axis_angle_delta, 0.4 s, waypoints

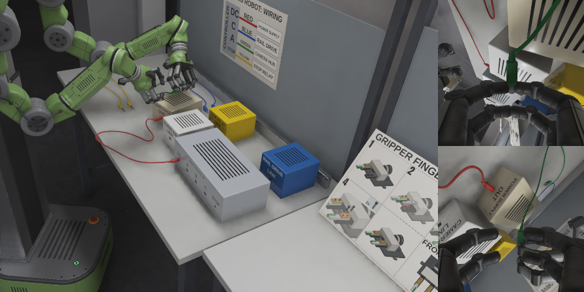R 473 101 988, 47 56 -68, -11 81 58, 30, tips 18 -23 130, 18 23 131, -18 23 130, -18 -23 131. L 559 130 982, 20 -67 -71, 65 63 -42, 2, tips 19 9 130, 18 -8 130, -18 -6 129, -18 6 129. Base. Camera 704 -1273 1726, 0 82 -57, 100 4 7

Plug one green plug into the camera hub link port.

right position: 1.2 1.5 -1.7; rotation: 0.58 -0.57 0.58 0.5; gripper: 3.0; thumb: 0.0 0.0 0.0; index: 0.0 0.0 0.0; middle: 0.0 0.0 0.0; ring: 0.0 0.0 0.0
left position: 0.4 -2.3 0.3; rotation: -0.94 0.35 -0.01 9.5; gripper: 0.0; thumb: 0.0 -1.3 -0.9; index: 0.1 2.1 -1.5; middle: 0.0 1.9 -1.4; ring: 0.0 -1.9 -1.4
base: 0.0 0.0 0.0
